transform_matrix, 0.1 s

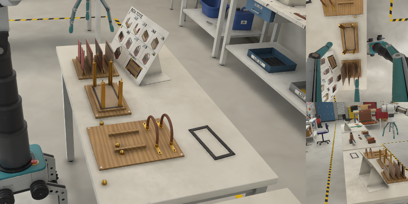R 362 -205 339, 0 0 -100, -76 65 0, 175, tips 0 -96 200, 83 48 200, -83 48 200. Base. Camera -89 -1647 909, 41 75 -53, 90 -43 8
matrix: -0.645 -0.764 -0.002 0.362 -0.764 0.645 -0.001 -0.205 0.002 0.001 -1.000 0.339; gripper: 0.175; thumb: 0.000 -0.096 0.200; index: 0.083 0.048 0.200; middle: -0.083 0.048 0.200
base: 0.000 0.000 0.000

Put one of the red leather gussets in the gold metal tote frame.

matrix: -0.632 -0.775 -0.003 0.361 -0.775 0.632 0.000 -0.201 0.002 0.002 -1.000 0.336; thumb: 0.000 -0.092 0.200; index: 0.080 0.046 0.200; middle: -0.080 0.046 0.200
